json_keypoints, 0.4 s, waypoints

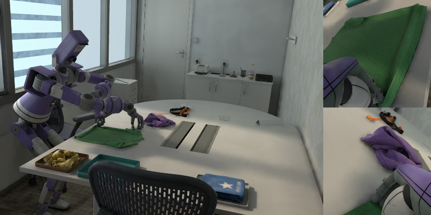R 621 143 16, 0 0 -100, 47 88 0, 31, tips 15 23 124, 21 69 125, 4 70 125, -13 70 122. L 349 85 21, -10 10 -99, -71 69 14, 0, tips 13 -59 118, 22 -49 125, 4 -41 121, -12 -47 121. Base. Camera 1306 -2013 782, -22 94 -26, 97 24 6
{"right": {"points": [620.7, 142.9, 135.9, 609.1, 120.0, 15.9, 633.1, 165.4, 16.0], "thumb": [15.0, 23.4, 124.4], "index": [21.0, 69.3, 125.0], "middle": [3.8, 70.3, 125.1], "ring": [-12.7, 70.2, 121.7]}, "left": {"points": [360.1, 72.8, 140.0, 341.5, 91.5, 22.5, 355.6, 77.6, 19.7], "thumb": [13.1, -58.7, 118.4], "index": [21.6, -48.8, 124.8], "middle": [4.5, -40.6, 120.8], "ring": [-12.4, -47.1, 121.2]}, "base": [0.0, 0.0, 0.000]}

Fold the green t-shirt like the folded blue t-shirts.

{"right": {"points": [620.9, 142.6, 133.9, 612.5, 126.0, 13.9, 629.8, 158.7, 13.9], "thumb": [15.0, 31.3, 124.4], "index": [21.0, 62.8, 125.0], "middle": [3.8, 61.8, 125.2], "ring": [-12.6, 61.7, 121.7]}, "left": {"points": [360.3, 73.0, 139.6, 341.7, 91.7, 22.2, 355.8, 77.8, 19.4], "thumb": [21.0, -84.9, 99.2], "index": [18.2, -25.0, 111.1], "middle": [5.5, -35.8, 118.5], "ring": [-12.4, -47.0, 121.1]}}
